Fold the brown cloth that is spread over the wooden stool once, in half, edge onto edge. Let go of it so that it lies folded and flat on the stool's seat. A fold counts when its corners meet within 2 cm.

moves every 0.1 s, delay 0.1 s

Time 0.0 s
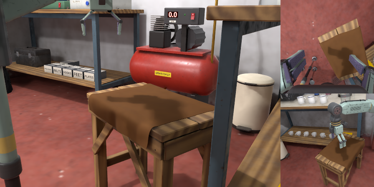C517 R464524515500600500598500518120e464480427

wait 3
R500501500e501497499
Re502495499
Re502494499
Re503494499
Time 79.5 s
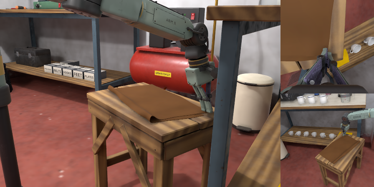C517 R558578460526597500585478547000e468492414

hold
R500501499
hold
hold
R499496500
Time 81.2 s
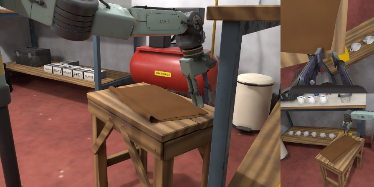C517 R552570457525597500585478547030e463505405

Re491521511
Re491520512
Re491519514
Re491516515
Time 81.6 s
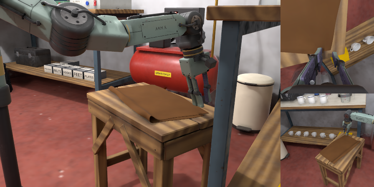C517 R552570457525597500585478547030e460513410

Re491515516
R499500500500500499522e491515515
R481494497500501500500e484524501
R459486493501501501500
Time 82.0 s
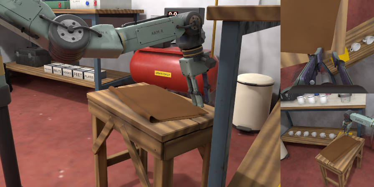C517 R549569457525597500585478547034e455521414

R442486491502502502500
R434492492503503504500
R432499494503503506500
R431501494504503506500
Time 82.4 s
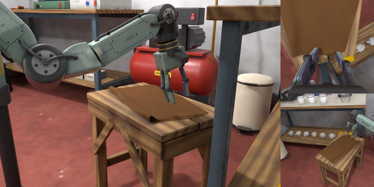C517 R524565454522597504588479543052e439538407

R439504495503503506500
R449508497502502505500
R466510499501501504500
R481509501
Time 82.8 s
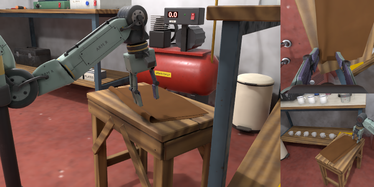C517 R503567452517598507590481539052e423548407

R492506501
R497503501
hold
hold
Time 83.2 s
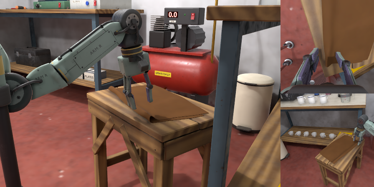C517 R501569452516598507590482539052e421549407

R500503501
R500507501
R500513500
R500516500
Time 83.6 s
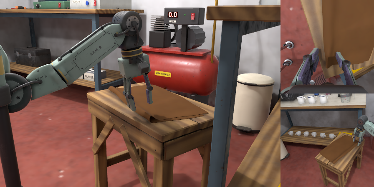C517 R501572452516598507590483539052e420550407

R499515500
R499510500500500500489
R500504499
hold
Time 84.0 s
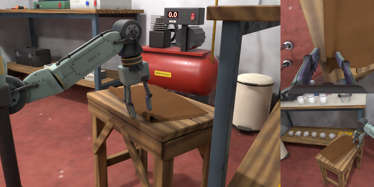C517 R501576452516599507590483539044e418551408

hold
R500499500500500500489
hold
hold
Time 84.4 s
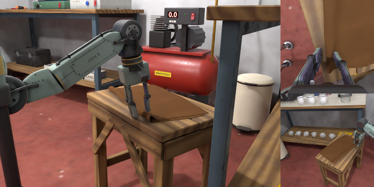C517 R501576452516599507590483539031e418551408

hold
R500500500500500500489
hold
hold
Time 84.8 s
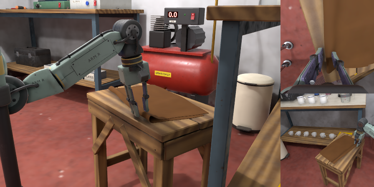C517 R501576452516599507590483539020e418551408

hold
R500500500500500500490
R499499500
hold
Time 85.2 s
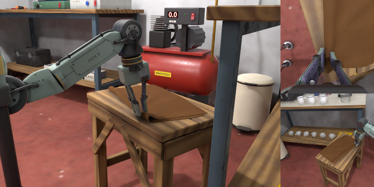C517 R501576452516599507590483539009e418551408

R500500500
hold
R500500500500500500495
hold
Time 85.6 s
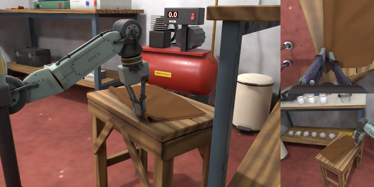C517 R501576452516599507590483539005e418551408

hold
hold
hold
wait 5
R499501499501500497500
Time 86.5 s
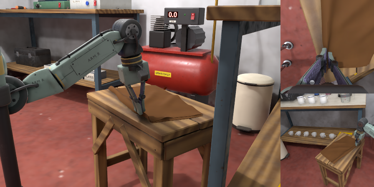C517 R501575452516598507590483539002e418551408

R498500498503500494500
R496500496505500490500
R494499495505500487500
R493499494506500484490
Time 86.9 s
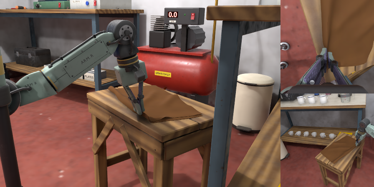C517 R499575451526596512588472538002e407555410

R493498494507500483500
R494499494508500483500
R495501495507501483500
R496503495507501483500
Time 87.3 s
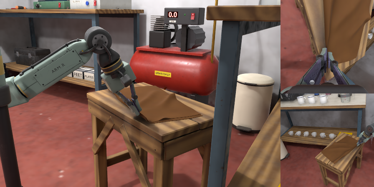C517 R497575449547585522579448534002e384559419

R497504496507500482500
R497504496507500482500e454493528
R496504497507500483500e457490526
R496504496507501483500e463489520
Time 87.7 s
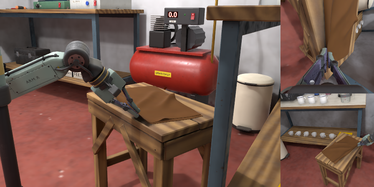C517 R495576447566569529563428527002e365557430

R497504496507501484500e470490512
R498503497505500488500e479494507
R498502498504500492500
R499501499502500496500
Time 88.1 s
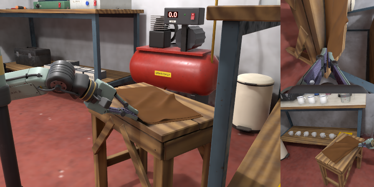C517 R494577446578552534548415521002e356554434

hold
hold
hold
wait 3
R500499500500500500520
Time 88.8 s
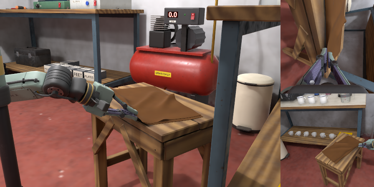C517 R494578446579550534546413520002e356554434

R499498500
R498497500
R497497499500500500520
R494496497
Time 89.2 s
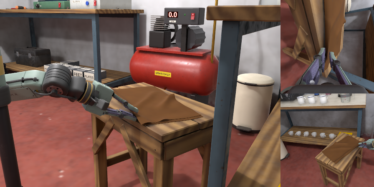C517 R493577445580550534546413520020e355553434

R490496496499500502524
R486495497498500504500
R483493501498500506500
R483487510496500509500e497497508
